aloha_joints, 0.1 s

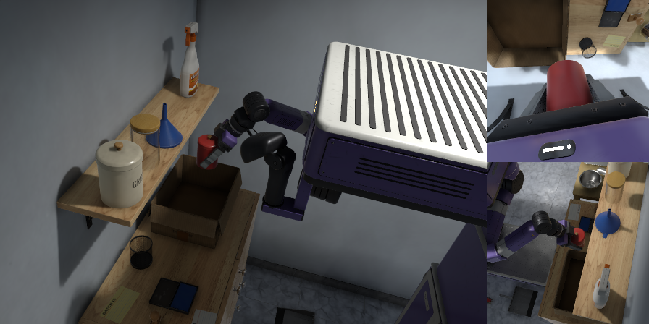R joints 99 75 -71 139 82 -82 22, 696 -177 1237, 54 14 -83, -25 97 0, 72. Torso joints 581. Camera 417 908 2066, 11 -80 -59, -97 -22 13
[1.728, 1.317, -1.236, 2.419, 1.423, -1.430, 0.376, 0.66, 0.581]

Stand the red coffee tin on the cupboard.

[1.735, 1.234, -1.358, 2.462, 1.292, -1.410, 0.370, 0.57, 0.580]
